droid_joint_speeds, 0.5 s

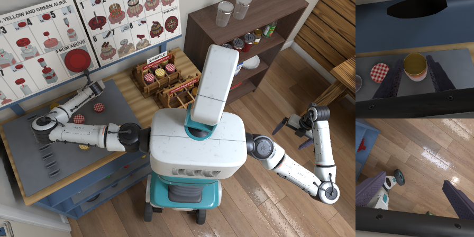R joints -60 56 83 132 -90 114 -140, 190 -484 1007, 0 0 -100, -50 -86 0, 128. L joints 91 91 -112 114 37 -57 82, 461 560 915, 52 40 -76, 62 -79 0, 53. Torso joints 397. Base. Camera -311 116 2054, 48 -5 -88, 4 -100 8

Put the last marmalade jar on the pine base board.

[0.00, 0.00, 0.00, 0.00, 0.00, 0.00, 0.00, 0.00, 0.01, 0.02, 0.02, 0.03, 0.02, -0.03, -0.02, 0.68, 0.000, 0.000, 0.000, 0.000]
